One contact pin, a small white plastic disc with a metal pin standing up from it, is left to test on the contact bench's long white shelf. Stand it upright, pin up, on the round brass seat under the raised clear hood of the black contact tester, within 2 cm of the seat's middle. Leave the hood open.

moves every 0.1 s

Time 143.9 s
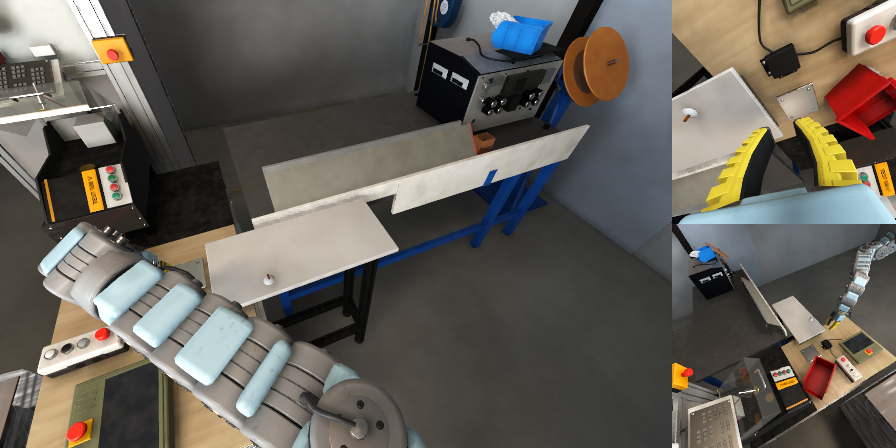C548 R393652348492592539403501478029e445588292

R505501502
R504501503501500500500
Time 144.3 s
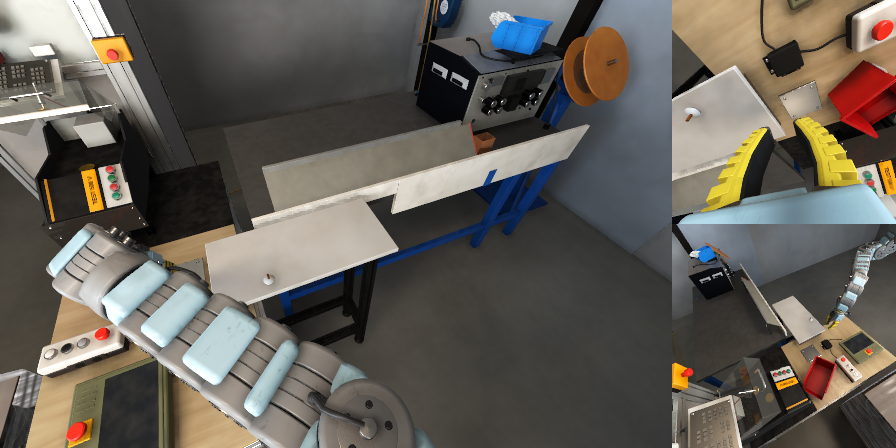C548 R395653349492591540402501479029e447589293

R505502502
R505502501501500501500
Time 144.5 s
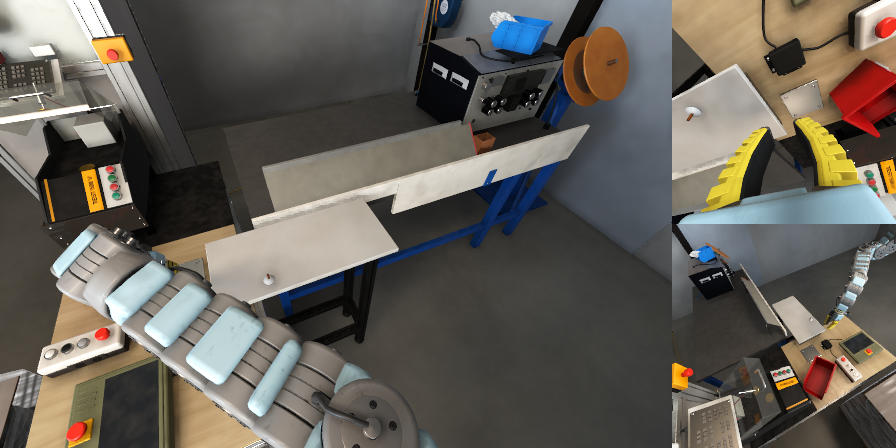C548 R396653350492591540402501479029e448589293

R505502502
R505503502500501500500
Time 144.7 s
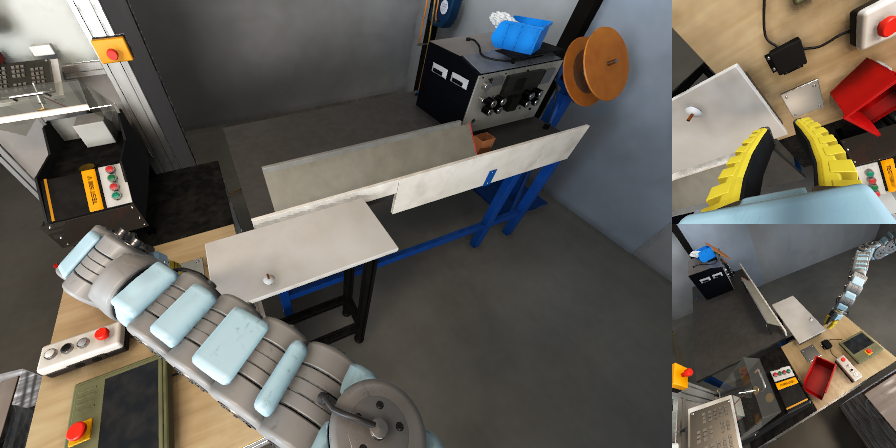C548 R397654350492591541402500479029e450589293

R505502503
R504501502501500500500
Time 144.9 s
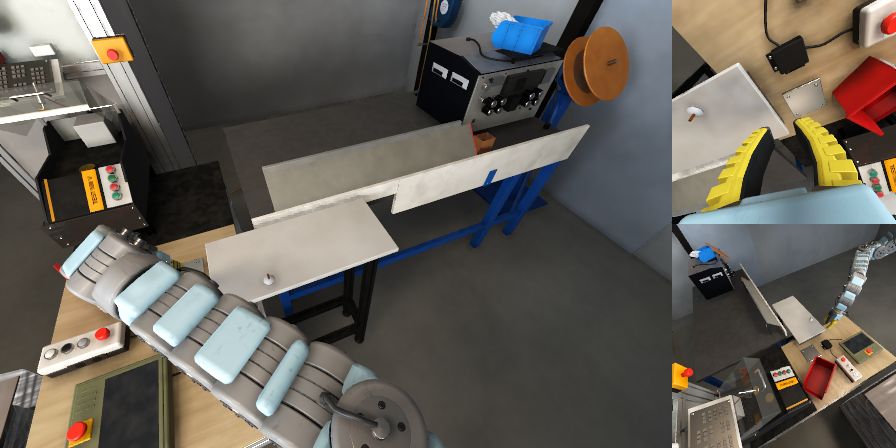C548 R398654351492591541402501480029e450589293

R496498501502498501500
R492496501502498501500
